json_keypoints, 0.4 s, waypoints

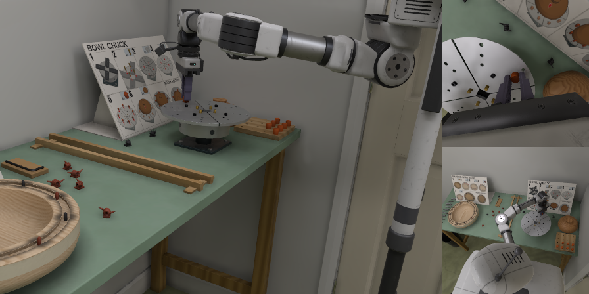R 805 -46 128, -1 0 -100, 70 -72 0, 18. Base. Camera 92 1239 468, 39 -86 -32, -90 -44 8
{"arm": {"points": [805.6, -45.5, 247.9, 791.4, -32.2, 128.0, 817.6, -59.2, 127.8]}, "base": [0.0, 0.0, 0.000]}

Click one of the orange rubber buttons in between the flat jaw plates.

{"arm": {"points": [805.8, -45.5, 242.8, 797.6, -38.6, 122.9, 811.5, -53.0, 122.8]}}
